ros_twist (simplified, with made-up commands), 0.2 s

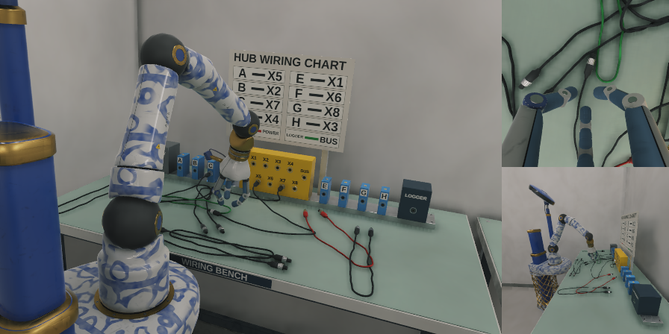R 494 85 68, 7 25 -97, 95 -30 0, 28, tips 0 -22 147, 19 11 146, -19 11 147. Base. Camera -446 -586 545, 80 51 -31, 55 -83 6

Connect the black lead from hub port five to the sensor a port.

twist: {linear: {x: -0.002, y: 0.003, z: -0.009}, angular: {x: 0.00, y: 0.00, z: 0.00}}
gripper: {position: 0.028}
thumb: {thumb_x: 0.000, thumb_y: 0.000, thumb_z: 0.000}
index: {index_x: 0.000, index_y: 0.000, index_z: 0.000}
middle: {middle_x: 0.000, middle_y: 0.000, middle_z: 0.000}
cmd_vel: {linear: {x: 0.000, y: 0.000}, angular: {z: 0.00}}
